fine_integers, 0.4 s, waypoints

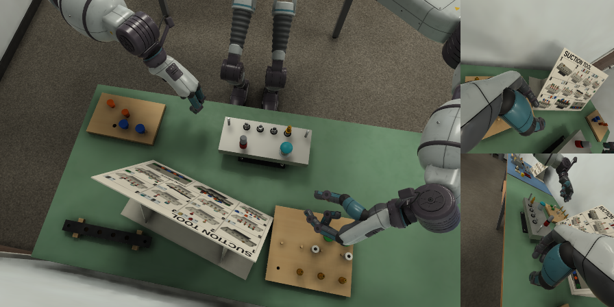R 576 -148 899, 0 0 -100, 53 85 0, 32, tips 21 32 153, 34 84 155, 9 85 154. L 854 257 967, -44 -77 -46, -89 29 36, 15, tips 21 -33 153, 23 -83 155, 9 -54 93. Base. Camera 1052 104 1772, -35 -10 -93, -19 98 -3
57623,-14750,89929,-8627,-30206,41,3212,2110,3198,15347,3361,8419,15484,904,8481,15398,85436,25717,96715,13865,-15351,3959,1543,2148,-3261,15345,2307,-8273,15465,891,-5415,9324,0,0,0

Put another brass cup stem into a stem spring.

57610,-14762,89909,-8623,-30200,22,3237,2126,3205,15349,3363,8414,15487,906,8476,15402,96196,17946,94103,13675,-11816,4488,1544,2162,-3305,15342,2302,-8291,15464,889,-5413,9332,1,2,0
